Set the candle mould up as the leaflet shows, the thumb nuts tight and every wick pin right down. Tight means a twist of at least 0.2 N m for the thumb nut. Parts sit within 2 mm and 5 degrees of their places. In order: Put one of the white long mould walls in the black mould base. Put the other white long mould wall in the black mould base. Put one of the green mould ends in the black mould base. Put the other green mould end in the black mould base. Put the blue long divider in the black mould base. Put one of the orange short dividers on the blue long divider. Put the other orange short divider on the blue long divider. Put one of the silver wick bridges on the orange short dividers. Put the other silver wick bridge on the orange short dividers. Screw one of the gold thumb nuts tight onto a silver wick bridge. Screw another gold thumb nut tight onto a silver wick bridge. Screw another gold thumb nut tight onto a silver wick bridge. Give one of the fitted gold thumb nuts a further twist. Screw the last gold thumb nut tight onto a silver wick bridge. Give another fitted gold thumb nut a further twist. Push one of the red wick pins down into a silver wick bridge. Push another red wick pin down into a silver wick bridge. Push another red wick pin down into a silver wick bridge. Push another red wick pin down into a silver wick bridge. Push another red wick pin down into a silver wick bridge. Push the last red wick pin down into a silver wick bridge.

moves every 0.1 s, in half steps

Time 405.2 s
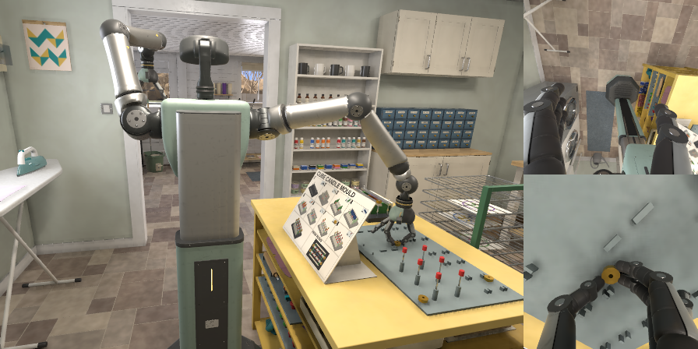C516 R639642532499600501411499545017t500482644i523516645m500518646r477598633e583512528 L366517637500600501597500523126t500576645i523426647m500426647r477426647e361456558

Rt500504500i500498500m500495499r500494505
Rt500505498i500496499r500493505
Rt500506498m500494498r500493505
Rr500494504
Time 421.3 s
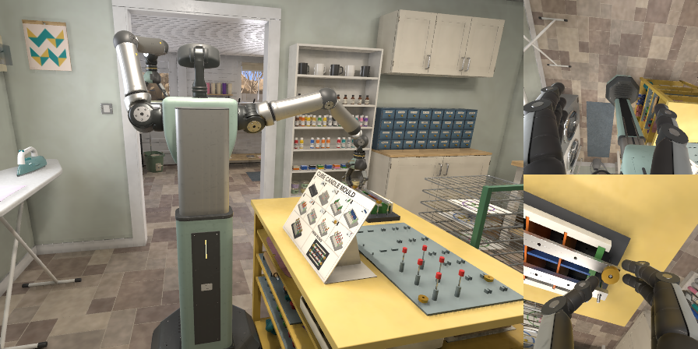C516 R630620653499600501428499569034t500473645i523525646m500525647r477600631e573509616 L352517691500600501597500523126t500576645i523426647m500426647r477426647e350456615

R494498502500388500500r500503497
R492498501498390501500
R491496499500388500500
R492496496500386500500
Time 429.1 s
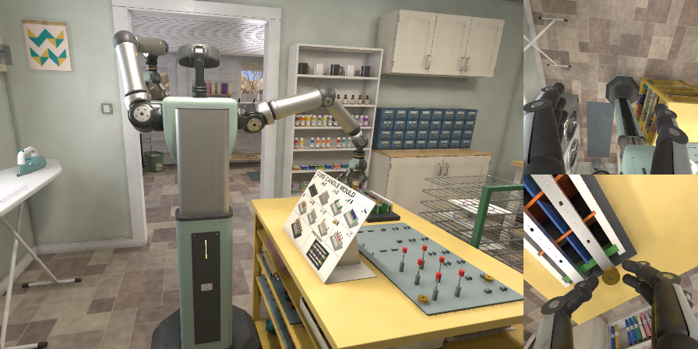C516 R629621653498600500402498517035t500473645i523525646m500525647r477600631e572506619 L352517691500600501597500523126t500576645i523426647m500426647r477426647e350456615

R490498497500388500500
R492498496500386500500
R492496495500388500500
R494496494500390500500
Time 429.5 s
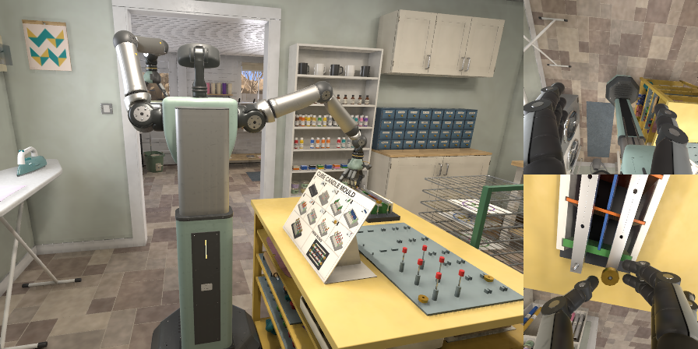C516 R628621653498600498422498438035t500473645i523525646m500525647r477602629e570502625 L352517691500600501597500523126t500576645i523426647m500426647r477426647e350456615

R494498494500388500500
R495498491500386500500
R497498491500390500500
R498498490500390500500
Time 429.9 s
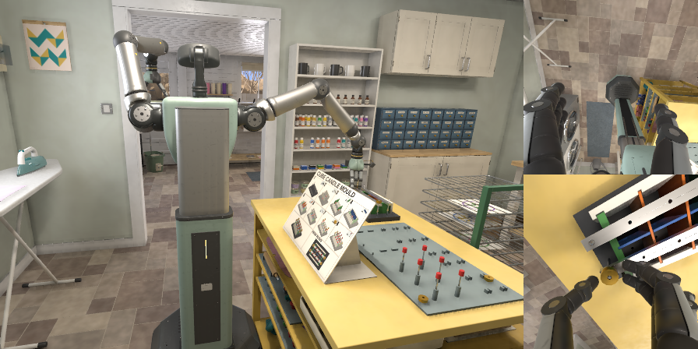C516 R627621651500600498494498400035t500473645i523525646m500525647r477602629e567499632 L352517691500600501597500523126t500576645i523426647m500426647r477426647e350456615

R498498490500388500500
R498498490500394500500
R500498494500436500500
R501498497500478500500
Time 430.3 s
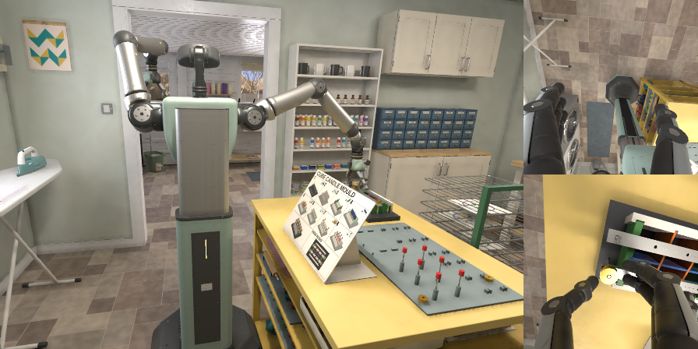C516 R628621650501600498552498415035t500473645i523525646m500525647r477602629e565498638 L352517691500600501597500523126t500576645i523426647m500426647r477426647e350456615

hold
hold
hold
Rt500504500i500497500m500496500
R500496500502500499500t500507500i500494500m500493500
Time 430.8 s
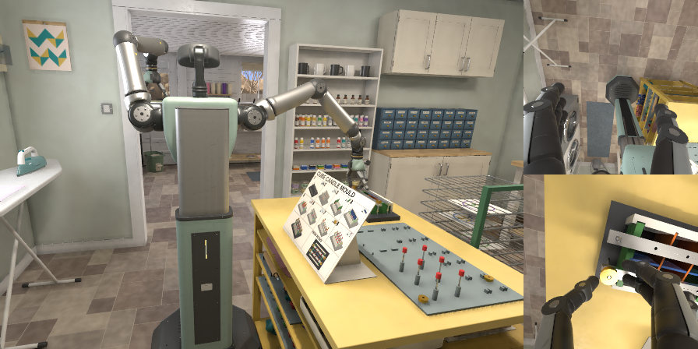C516 R628621650501600498553498415032t500474645i523524646m500524647r477602629e565498638 L352517691500600501597500523126t500576645i523426647m500426647r477426647e350456615

Rt500510500i500490500m500490500
R499498498500502500500t500505500i500496500m500499500
Rt500504499i500497499m500497499r500499501
R499498496500500500500t500506498i500497499m500495498r500496504
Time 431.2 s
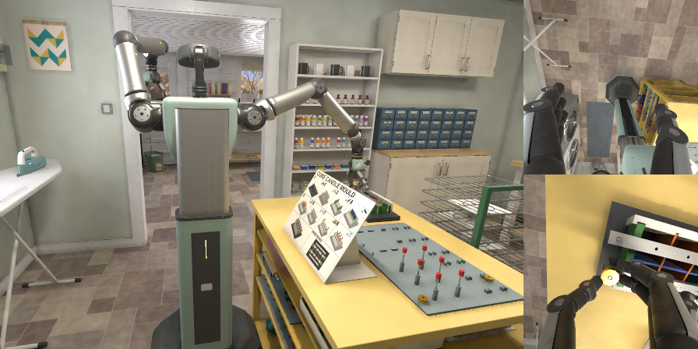C516 R628621651501600498552498415022t500480645i523518646m500519646r477602629e566498638 L352517691500600501597500523126t500576645i523426647m500426647r477426647e350456615

Rt500509496i500495498m500493497r500494505
R499498498502508499500m500493498r500494505
R498498501502548499500t500510497i500496499m500493498r500494505
R496498501500590500500i500497499m500492498r500494505
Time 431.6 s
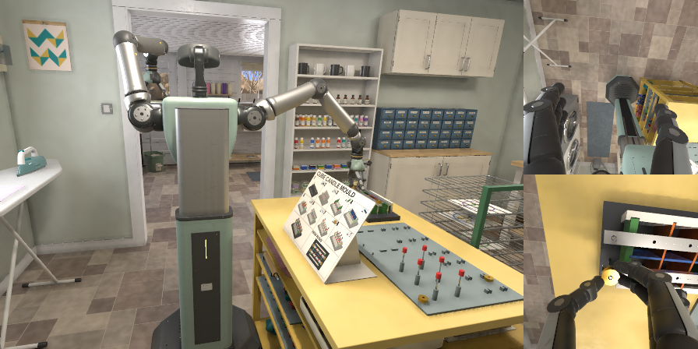C516 R627621651501600499531498405018t500482644i523513644m500518646r477596635e566498636 L352517691500600501597500523126t500576645i523426647m500426647r477426647e350456615

R499496503500610500500t500509497r500493505
R501498504500614500500t500509497i500497500m500491498e513510461
R503498503502612499500
R503498501502612499500r500495503
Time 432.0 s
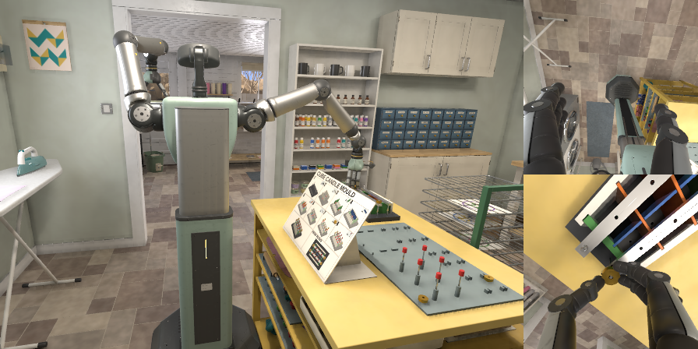C516 R628621653499600499450499414018t500482644i523512645m500518647r477589640e569500628 L352517691500600501597500523126t500576645i523426647m500426647r477426647e350456615

R504498501500612500500t500509497i500497499m500490497r500495503
R504498501500614500500
R506498498500612500500i500498499r500496502
R506498498500612500500
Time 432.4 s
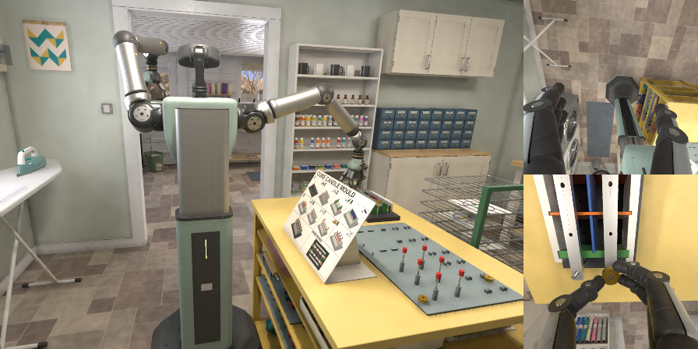C516 R629621653498600500402498480017t500482644i523512645m500518647r477584643e571504623 L352517691500600501597500523126t500576645i523426647m500426647r477426647e350456615

R507498495500612500500
R507500495500614500500r500497501
R504500494499614498500
R504498492499614498500i500496498m500489496r500497501
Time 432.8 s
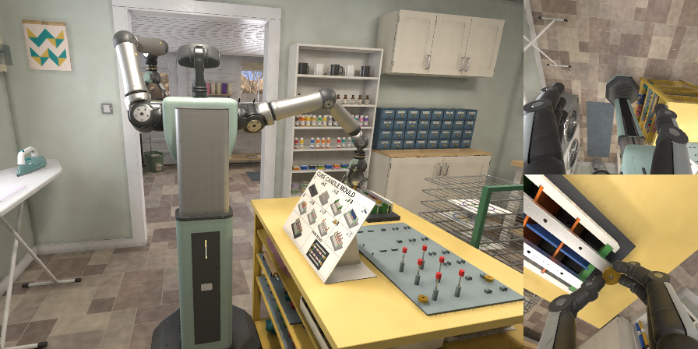C516 R630621653499600501421499561017t500483644i523512645m500518647r477580644e573509617 L352517691500600501597500523126t500576645i523426647m500426647r477426647e350456615

R504498492502612499500r500497501
R503498490502612499500
R501498491502614499500
R501498491500612500500
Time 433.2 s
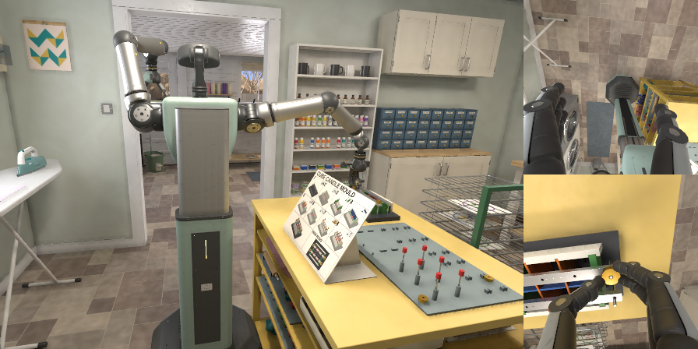C516 R631621651500600502492498600017t500483644i523512644m500518646r477578645e575513612 L352517691500600501597500523126t500576645i523426647m500426647r477426647e350456615

R498498490500614500500
R498498490499614498500
R497498492501612497500
R497498492502612499500
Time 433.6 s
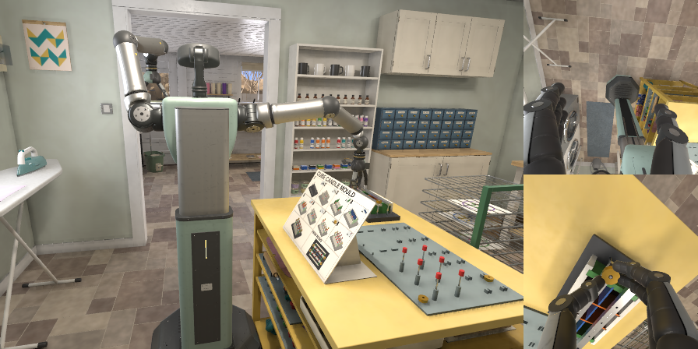C516 R630621650501600501570498571017t500483644i523512644m500517646r477578645e575518607 L352517691500600501597500523126t500576645i523426647m500426647r477426647e350456615

R495498493502612499500
R494498494502612499500
R494498496502614499500
R495498498500606500500
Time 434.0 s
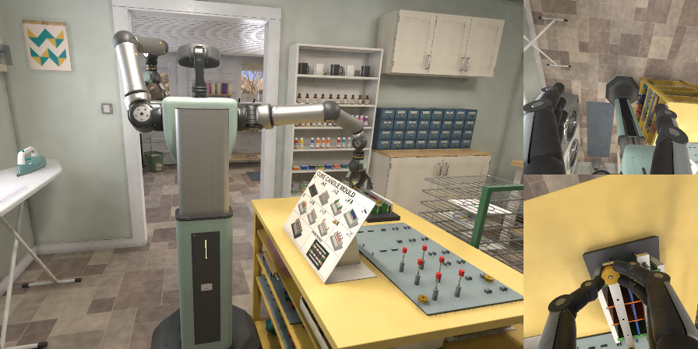C516 R629621649501600500600499496017t500482644i523511644m500517646r477578645e576523603 L352517691500600501597500523126t500576645i523426647m500426647r477426647e350456615

R497498497500566500500
R499498496499522498500
hold
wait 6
Rt500508498i500498500m500492498
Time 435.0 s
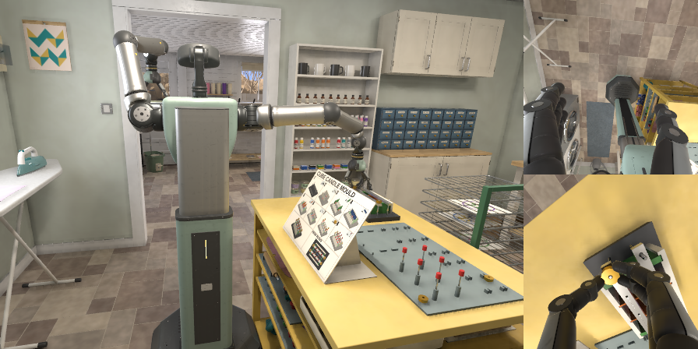C516 R628621650502600499597498477017t500482644i523511644m500517646r477578645e576524603 L352517691500600501597500523126t500576645i523426647m500426647r477426647e350456615

R501498496500496500500t500503499i500499500m500497499
R501498496500494500500t500499500i500501500m500501500
R501500496500488500500
R503498497500450500500t500499500i500501500m500501500
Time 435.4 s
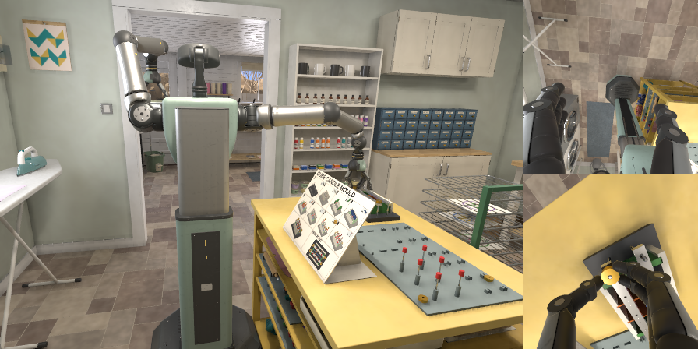C516 R629621649501600499599498485020t500480645i523512644m500518646r477578645e576524603 L352517691500600501597500523126t500576645i523426647m500426647r477426647e350456615

R507498495500410500500i500502500m500501500
R506496498500388500500t500498500i500503500m500503500
R504496501500386500500t500494499i500509500m500506500r500507497
R503496503500388500500t500494500i500511501m500506500r500516491e499482522
